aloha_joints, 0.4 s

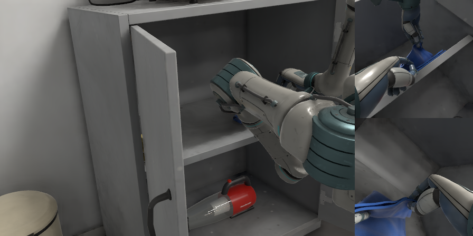R joints 150 2 -12 130 -26 70 -11, 580 -288 104, 66 -7 -75, 74 -10 66, 1, tips 14 36 123, 21 52 120, 4 51 125, -12 48 120, -28 50 106. L joints 99 -11 39 95 -40 97 -64, 534 -186 -19, 73 -39 -56, -49 26 -83, 0, tips 33 -78 95, 29 -111 115, 5 -29 74, -8 -26 68, -19 -29 64. Torso joints 377. Camera -177 673 492, 76 -54 -36, -60 -80 -7
[1.728, -0.193, 0.673, 1.667, -0.693, 1.700, -1.122, 0.00, 0.033, -0.078, 0.095, 0.029, -0.111, 0.115, 0.005, -0.029, 0.074, -0.008, -0.026, 0.068, -0.019, -0.029, 0.064, 2.617, 0.030, -0.218, 2.277, -0.445, 1.218, -0.200, 0.01, 0.014, 0.036, 0.123, 0.021, 0.052, 0.120, 0.004, 0.051, 0.125, -0.012, 0.048, 0.120, -0.028, 0.050, 0.106, 0.377]

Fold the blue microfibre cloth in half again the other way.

[1.731, -0.200, 0.685, 1.659, -0.678, 1.689, -1.128, 0.00, 0.033, -0.078, 0.094, 0.029, -0.111, 0.115, 0.005, -0.029, 0.074, -0.008, -0.026, 0.069, -0.018, -0.029, 0.064, 2.621, 0.044, -0.239, 2.268, -0.470, 1.208, -0.189, 0.00, 0.017, 0.056, 0.115, 0.021, 0.045, 0.118, 0.005, 0.043, 0.121, -0.012, 0.048, 0.120, -0.028, 0.050, 0.106, 0.377]
